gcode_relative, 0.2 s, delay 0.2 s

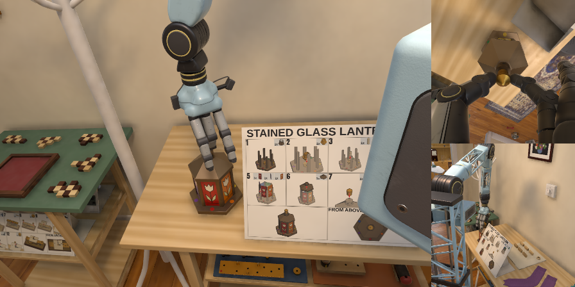R 700 -1 224, 0 0 -100, -97 22 0, 21, tips 0 -23 175, 30 100 175, 0 21 177, -30 95 176. Camera 143 308 680, 69 -42 -60, -59 -79 -13

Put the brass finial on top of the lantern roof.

G91 G1 X0.2 Y-0.1 Z-0.4 A0.0 B0.0 C0.0 S6.5
